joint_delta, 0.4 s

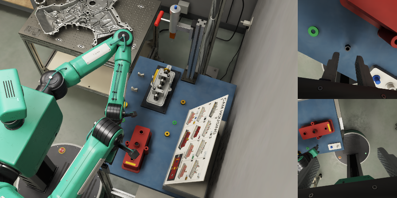R joints 126 15 -80 78 -57 114 -107, 501 -18 523, 0 0 -100, 0 -100 0, 110. L joints 89 64 -101 140 80 -83 100, 368 248 68, -1 0 -100, 38 -92 0, 31. Torso joints 628. Base. Camera 747 -351 1672, -16 45 -88, 94 34 1

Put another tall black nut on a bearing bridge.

R500500500499500500500500 L479500490495469516505500 B500500500
